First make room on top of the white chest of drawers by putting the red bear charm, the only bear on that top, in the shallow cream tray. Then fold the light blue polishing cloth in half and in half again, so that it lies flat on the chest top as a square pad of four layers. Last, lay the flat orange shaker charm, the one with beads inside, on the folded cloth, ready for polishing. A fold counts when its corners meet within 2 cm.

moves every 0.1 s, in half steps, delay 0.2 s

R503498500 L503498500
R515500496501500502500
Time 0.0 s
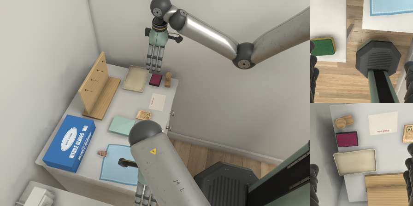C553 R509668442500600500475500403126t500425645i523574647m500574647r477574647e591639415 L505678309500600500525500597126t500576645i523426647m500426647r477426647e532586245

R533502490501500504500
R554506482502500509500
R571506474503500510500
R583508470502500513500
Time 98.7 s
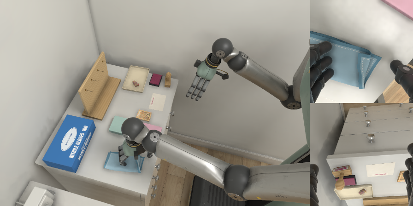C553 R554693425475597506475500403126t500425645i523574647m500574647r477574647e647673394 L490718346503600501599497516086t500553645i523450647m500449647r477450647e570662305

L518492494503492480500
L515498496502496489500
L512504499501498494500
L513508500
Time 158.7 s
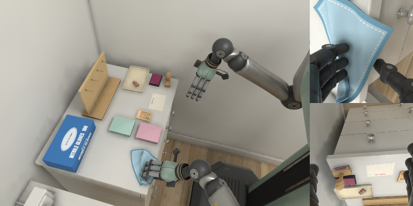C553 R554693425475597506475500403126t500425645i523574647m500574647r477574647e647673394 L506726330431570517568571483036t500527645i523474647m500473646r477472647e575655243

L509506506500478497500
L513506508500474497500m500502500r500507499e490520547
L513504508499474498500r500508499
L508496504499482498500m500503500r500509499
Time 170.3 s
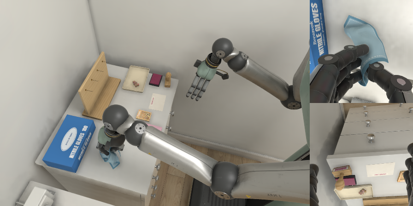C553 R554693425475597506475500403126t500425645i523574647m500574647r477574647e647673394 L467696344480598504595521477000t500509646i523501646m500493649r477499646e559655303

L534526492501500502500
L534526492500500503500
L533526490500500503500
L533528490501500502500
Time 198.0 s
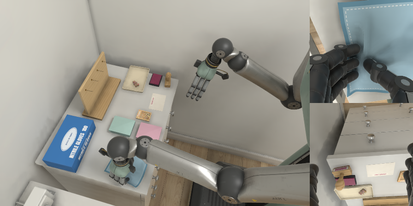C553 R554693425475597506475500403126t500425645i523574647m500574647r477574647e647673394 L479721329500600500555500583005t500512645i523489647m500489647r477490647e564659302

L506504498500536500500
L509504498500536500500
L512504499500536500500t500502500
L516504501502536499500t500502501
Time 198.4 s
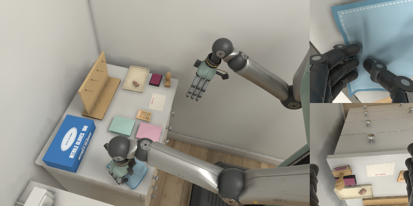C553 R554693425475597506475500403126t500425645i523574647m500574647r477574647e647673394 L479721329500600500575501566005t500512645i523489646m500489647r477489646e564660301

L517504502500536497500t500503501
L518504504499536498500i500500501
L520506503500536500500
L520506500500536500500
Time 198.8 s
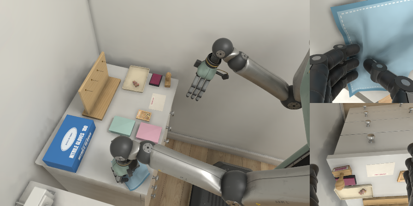C553 R554693425475597506475500403126t500425645i523574647m500574647r477574647e647673394 L482721330500600500590500544005t500512645i523489646m500489647r477489646e567661300

L523506500499536498500
L524506502499536498500
L525504504499536498500
L532504506499536498500
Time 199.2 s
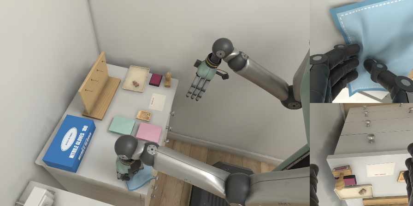C553 R554693425475597506475500403126t500425645i523574647m500574647r477574647e647673394 L484721330499600500598501522006t500512645i523489647m500489647r477489646e570663299

L534504509499532498500
L533504508500528497500i500499500
L524504505500520500500
L511504502500510500500
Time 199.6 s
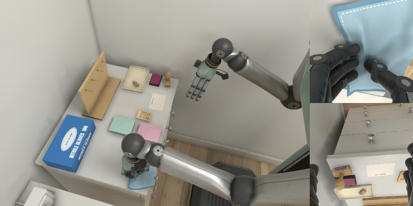C553 R554693425475597506475500403126t500425645i523574647m500574647r477574647e647673394 L490720332499600500600501493006t500513645i523489647m500489647r477489646e574665298

hold
hold
L512504496499506498500
L521504494499512498500
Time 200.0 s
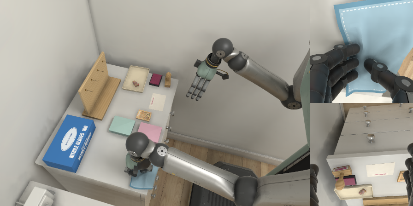C553 R554693425475597506475500403126t500425645i523574647m500574647r477574647e647673394 L493721333500600500599500484006t500513645i523489647m500489647r477489646e576666298

L526504495500514500500
L528504494500514500500
L528504494499514498500
L524504495499514498500
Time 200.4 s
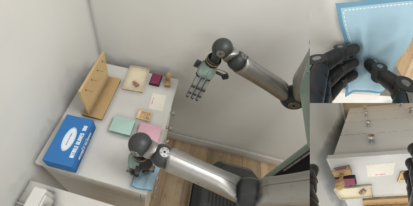C553 R554693426475597506475500403126t500425645i523574647m500574647r477574647e647673394 L496721333500600500597500478006t500513645i523489647m500489647r477489646e579667297

L515504496
L508504497
hold
hold
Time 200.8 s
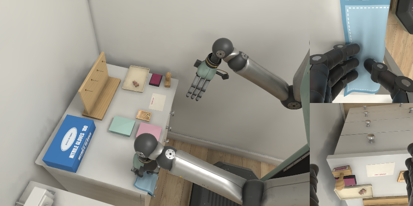C553 R554693425475597506475500403126t500425645i523574647m500574647r477574647e647673394 L500721332500600500595500469006t500513645i523489647m500489647r477489646e583669296

hold
hold
hold
Lm500500499
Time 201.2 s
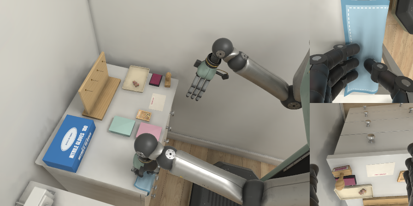C553 R554693425475597506475500403126t500425645i523574647m500574647r477574647e647673394 L500721332500600500595500469006t500513645i523489647m500489647r477489646e583669296

hold
hold
Lm500500501
Li500500501m500500501
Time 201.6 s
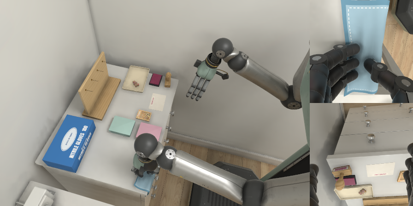C553 R554693425475597506475500403126t500425645i523574647m500574647r477574647e647673394 L500721332500600500595500469006t500513645i523489646m500489646r477489646e583669296

Lt500501501
hold
hold
hold
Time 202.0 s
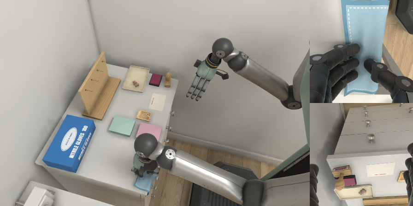C553 R554693425475597506475500403126t500425645i523574647m500574647r477574647e647673394 L500721332500600500595500469006t500513645i523489647m500489647r477489646e583669296

L496506501
L487506502
L479506506i500498500
L473508508
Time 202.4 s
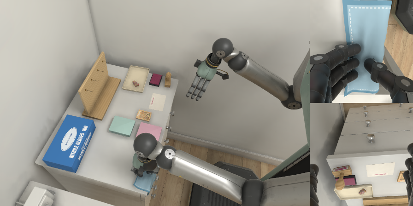C553 R554693425475597506475500403126t500425645i523574647m500574647r477574647e647673394 L500721332500600500595500469006t500513645i523490647m500489647r477489646e582669296

L469508508m500499500
L468508507
L465508506501498502500
L466508508i500498501
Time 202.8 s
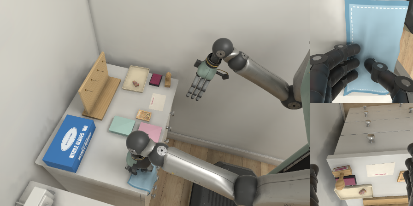C553 R554693425475597506475500403126t500425645i523574647m500574647r477574647e647673394 L493721334501600500595499469006t500513645i523489646m500490646r477489646e576666298

L466508508
L465508506
L462508506
L462508509498500501500t500499500
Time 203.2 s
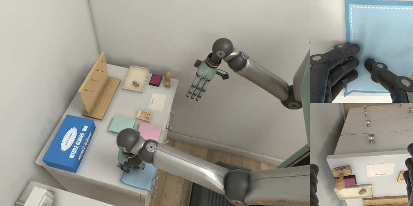C553 R554693425475597506475500403126t500425645i523574647m500574647r477574647e647673394 L485721337501600500596499470006t500513645i523489647m500489646r477489646e569662301

L462506509
L463506508
L463506508
L468506507
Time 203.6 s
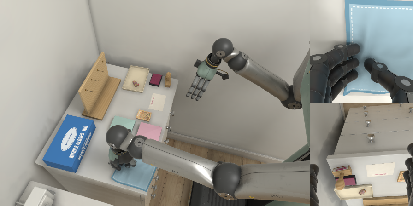C553 R554693426475597506475500403126t500425645i523574647m500574647r477574647e647673394 L476721339501600500596499471006t500513645i523489646m500489646r477489646e560656304

L482506503
hold
hold
Li500497501
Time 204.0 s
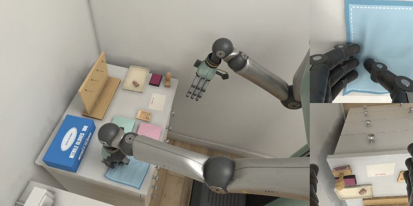C553 R554693426475597506475500403126t500425645i523574647m500574647r477574647e647673394 L471721340501600500596499471006t500513645i523490646m500489646r477489646e553650306

L502504496t500501500i500496501m500499500r500499500
L502490496
L505476496500498500500t500502500
L506474498501486502500t500501500i500499500
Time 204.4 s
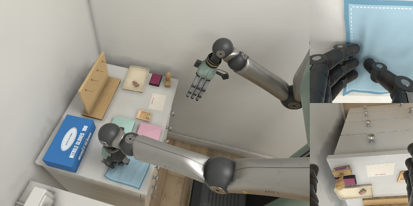C553 R554693425475597506475500403126t500425645i523574647m500574647r477574647e647673394 L471720340500600500596500471006t500512645i523488647m500489646r477489646e553650306

L509482498501474502500i500501500
L509490498501468502500i500502499
L509492498503464500500
L512494499504464502500
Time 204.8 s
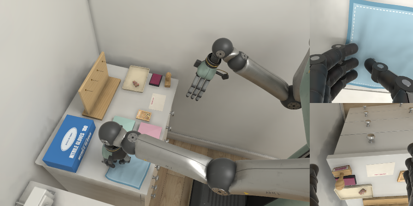C553 R554693425475597506475500403126t500425645i523574647m500574647r477574647e647673394 L472716340500600500599501484008t500514645i523486647m500488646r477488646e555652306

L512494499502464503500
L510492497501462502500
L510494497503464500500
L510494497503464500500
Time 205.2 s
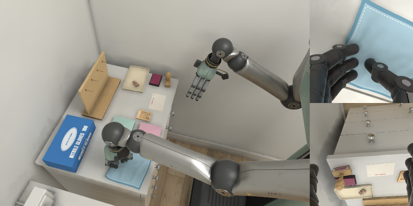C553 R554693425475597506475500403126t500425645i523574647m500574647r477574647e647673394 L473715340498600502599502512008t500514645i523488646m500488646r477488646e559655306

L510494497501464502500
L510494497501464502500
L512494496503464500500t500501500m500499500r500499500
L510492497502464503500
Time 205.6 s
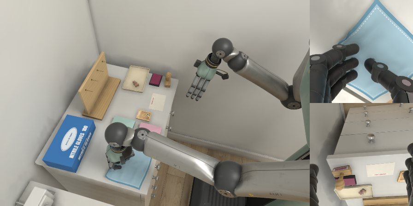C553 R554693425475597506475500403126t500425645i523574647m500574647r477574647e647673394 L475714339496600503592502539008t500514645i523488646m500488646r477488646e561657305

L510494497501464502500
L512496496503464500500
L510494497503464500500
L510494497501464502500
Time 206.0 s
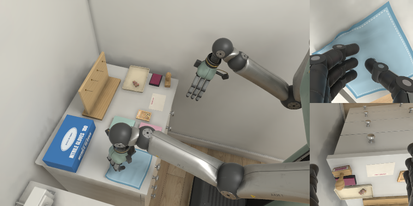C553 R554693425475597506475500403126t500425645i523574647m500574647r477574647e647673394 L477713339494600504578502563009t500514645i523488646m500487646r477487646e564658305

L512494499501464502500
L512494499501462502500
L512494499503462500500
L512494499503464500500e510506493
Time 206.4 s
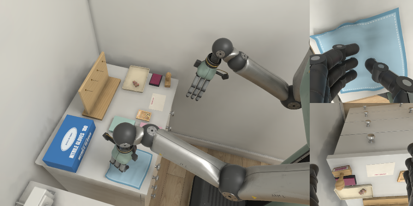C553 R554693425475597506475500403126t500425645i523574647m500574647r477574647e647673394 L479712339492600504557502582009t500515645i523488646m500487646r477487647e565660304

L510494497501466502500i500499500e508506491
L508494497501472502500e502502496
L507496500501480502500e498500501
L504498499501490502500
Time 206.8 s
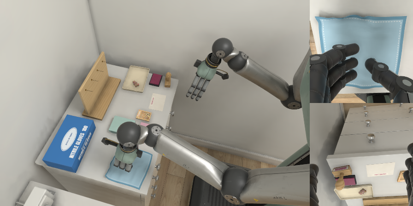C553 R554693425475597506475500403126t500425645i523574647m500574647r477574647e647673394 L481711338490599503533501594009t500515645i523488646m500487646r477487647e567661302

hold
hold
L504512499499500496500i500501500
L506526501498498491500t500499500m500501500r500501500
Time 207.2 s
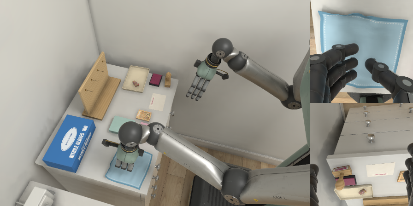C553 R554693425475597506475500403126t500425645i523574647m500574647r477574647e647673394 L482711339489599503526500596009t500515645i523487646m500487646r477487647e567661302

L506530501497498490500
L504528499498500491500i500501500
L505526496497500492500t500499500
L505524494497500492500
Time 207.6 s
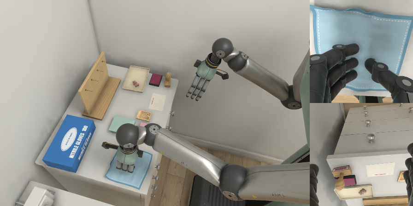C553 R554693425475597506475500403126t500425645i523574647m500574647r477574647e647673394 L483716339496600501525500597008t500514645i523488646m500488646r477488646e566660304

L500512487499498496500
L497502480
L495500474
L494500472500498500500
